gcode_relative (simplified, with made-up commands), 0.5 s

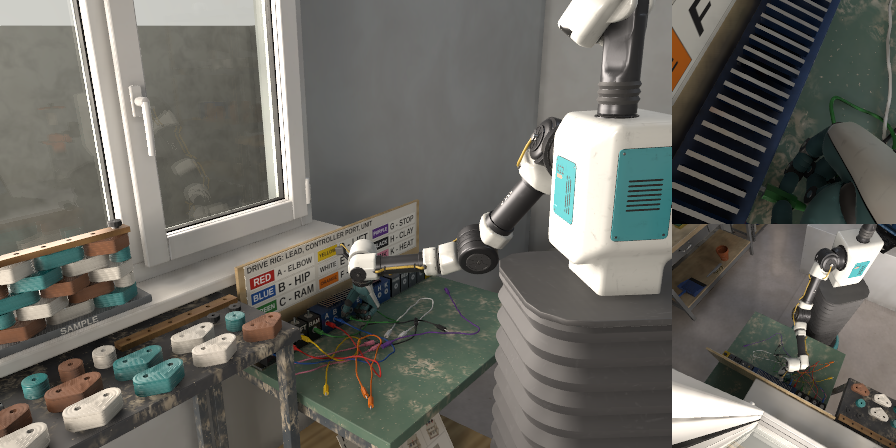R 462 -491 30, 52 20 -83, -62 -58 -52, 0, tips 18 35 106, 19 55 108, 7 45 63, -11 43 56, -22 42 51. Base. Camera 469 944 783, 1 -95 -30, -100 0 -4

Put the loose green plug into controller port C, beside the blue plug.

G91 G1 X8.9 Y-5.9 Z2.6 A2.5 B2.8 C-5.8 S0.0
M100 (thumb) -1.1 -0.2 1.0
